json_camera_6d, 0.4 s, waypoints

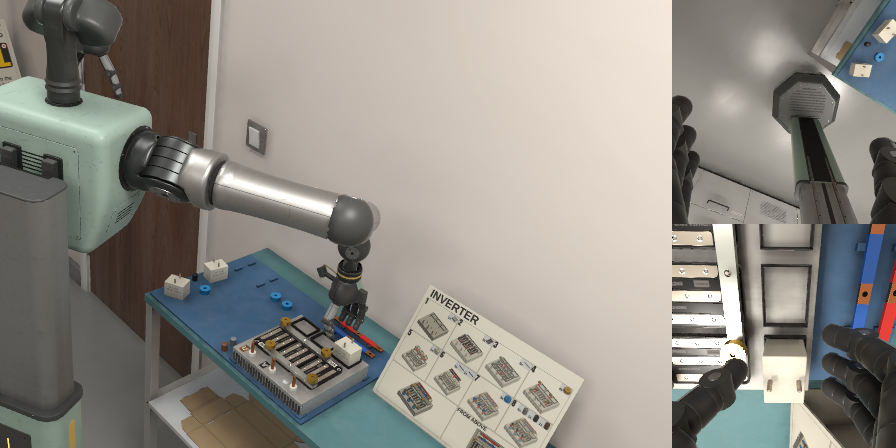R 10 252 1829, -14 87 48, 63 -30 71, 55, tips 0 -37 144, 23 36 146, 0 36 146, -23 36 146. L -614 -350 1864, -14 86 49, 94 28 -22, 126, tips 0 76 145, 23 -74 147, 0 -74 147, -23 -74 147. Base. Camera 1239, 14 -86 -49
{"right": {"position": [0.010, 0.252, 1.829], "rotation": [-0.761, -0.404, 0.507, 0.634, -0.296, 0.714], "gripper": 0.055, "thumb": [0.000, -0.037, 0.144], "index": [0.023, 0.036, 0.146], "middle": [0.000, 0.036, 0.146], "ring": [-0.023, 0.036, 0.146]}, "left": {"position": [-0.614, -0.350, 1.864], "rotation": [0.326, -0.424, 0.845, 0.935, 0.276, -0.222], "gripper": 0.126, "thumb": [0.000, 0.076, 0.145], "index": [0.023, -0.074, 0.147], "middle": [0.000, -0.074, 0.147], "ring": [-0.023, -0.074, 0.147]}, "base": [0.000, 0.000, 0.000]}

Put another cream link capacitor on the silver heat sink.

{"right": {"position": [-0.106, 0.182, 1.918], "rotation": [-0.950, -0.253, 0.186, 0.282, -0.429, 0.858], "gripper": 0.058, "thumb": [0.000, -0.038, 0.144], "index": [0.023, 0.037, 0.146], "middle": [0.000, 0.037, 0.146], "ring": [-0.023, 0.037, 0.146]}, "left": {"position": [-0.614, -0.350, 1.864], "rotation": [0.326, -0.424, 0.845, 0.935, 0.276, -0.222], "gripper": 0.126, "thumb": [0.000, 0.076, 0.145], "index": [0.023, -0.074, 0.147], "middle": [0.000, -0.074, 0.147], "ring": [-0.023, -0.074, 0.147]}, "base": [0.000, 0.000, 0.000]}
